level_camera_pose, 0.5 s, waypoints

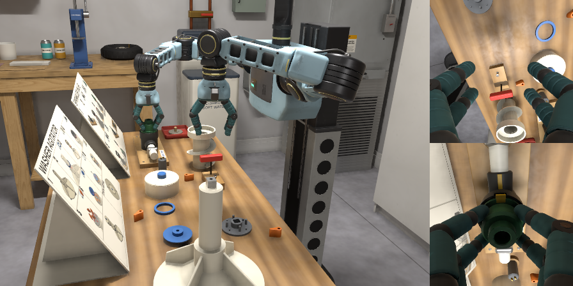R -231 460 1336, 0 100 0, 97 0 23, 27, tips 19 -21 130, 19 22 131, -19 22 131, -19 -20 131. L 3 339 967, 0 100 1, -100 0 -2, 59, tips 19 38 131, 19 -38 131, -19 -38 131, -19 38 131. Base. Camera 568, 1 37 93, 100 -2 0
R442615584500600500597500523027t500500500i500500500m500500500r500500500 L501585492500600501400500498059t500500500i500500500m500500500r500500500 B500500500

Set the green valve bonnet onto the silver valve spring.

R442616584499600500597501523012t499512496i501479492m501480492r501519492 L501585492500600501400500498060
